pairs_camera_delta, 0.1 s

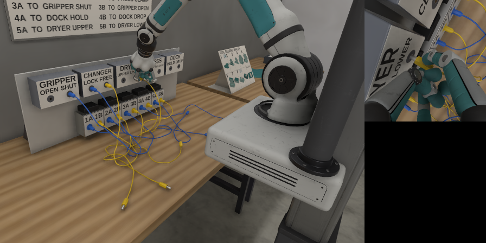R -192 -200 1166, -26 54 80, 28 84 -47, 29, tips 0 29 99, 9 -7 145, 16 22 108, -10 7 145, 15 4 119. Base. Camera 593, 9 -89 -45

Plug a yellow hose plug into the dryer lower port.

position x=-5 y=-3 z=+3 rotation rx=-0.1 ry=+0.9 rz=+0.4 grip=-3 thumb thumb_x=+0 thumb_y=-1 thumb_z=+2 index index_x=-18 index_y=+9 index_z=-13 middle middle_x=+0 middle_y=+0 middle_z=+0 ring ring_x=+15 ring_y=-14 ring_z=-13 little little_x=+1 little_y=+1 little_z=-2 | base forward=+0 left=+0 turn_left=+0.0
